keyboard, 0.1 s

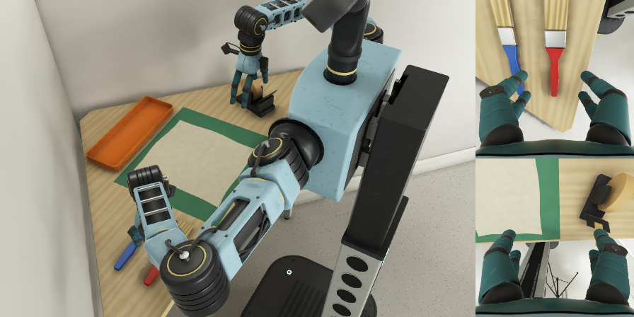R 34 864 1105, 0 100 0, 50 0 87, 112, tips 19 -66 131, 19 66 131, -19 66 131, -19 -66 131. L -190 965 639, 0 100 -1, 91 0 -42, 78, tips 19 46 131, 19 -48 131, -19 -48 131, -19 48 131. Base. Camera 1884, 0 72 69, 100 0 0

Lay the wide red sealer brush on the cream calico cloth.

L> d1 f1 x19 thumb 0 -4 0 index 0 4 0 middle 0 4 0 ring 0 -3 0
